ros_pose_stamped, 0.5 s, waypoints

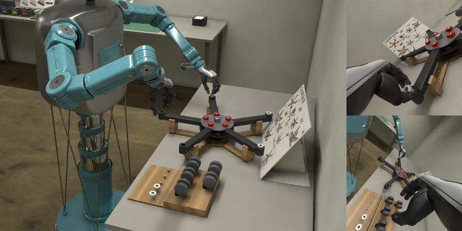R 473 -345 370, 0 0 -100, 26 97 0, 46, tips 15 16 125, 23 77 125, 6 77 126. L 483 402 124, 22 -13 -97, -94 24 -24, 16, tips 14 -30 125, 24 -59 125, 7 -63 125. Base. Camera 864 -1445 941, -27 85 -46, 95 31 2
right_pose: {position: {x: 0.4727, y: -0.3446, z: 0.3696}, orientation: {x: -0.132, y: -0.991, z: 0.001, w: 0.001}}
right_gripper: {position: 0.0461}
right_thumb: {thumb_x: 0.0153, thumb_y: 0.0161, thumb_z: 0.1246}
right_index: {index_x: 0.0233, index_y: 0.0772, index_z: 0.1255}
right_middle: {middle_x: 0.0060, middle_y: 0.0773, middle_z: 0.1258}
left_pose: {position: {x: 0.4827, y: 0.4020, z: 0.1241}, orientation: {x: -0.604, y: 0.787, z: -0.117, w: 0.047}}
left_gripper: {position: 0.0161}
left_thumb: {thumb_x: 0.0140, thumb_y: -0.0299, thumb_z: 0.1246}
left_index: {index_x: 0.0239, index_y: -0.0590, index_z: 0.1253}
left_middle: {middle_x: 0.0071, middle_y: -0.0629, middle_z: 0.1254}
base: {forward: 0.0000, left: 0.0000, turn_left: 0.000}

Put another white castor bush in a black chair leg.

right_thumb: {thumb_x: 0.0154, thumb_y: 0.0162, thumb_z: 0.1246}
right_index: {index_x: 0.0232, index_y: 0.0773, index_z: 0.1254}
left_pose: {position: {x: 0.4865, y: 0.3987, z: 0.1219}, orientation: {x: -0.607, y: 0.792, z: -0.062, w: 0.023}}
left_gripper: {position: 0.0010}
left_thumb: {thumb_x: 0.0159, thumb_y: -0.0399, thumb_z: 0.1216}
left_index: {index_x: 0.0229, index_y: -0.0550, index_z: 0.1243}
left_middle: {middle_x: 0.0063, middle_y: -0.0579, middle_z: 0.1236}
base: {forward: 0.0002, left: -0.0001, turn_left: 0.000}
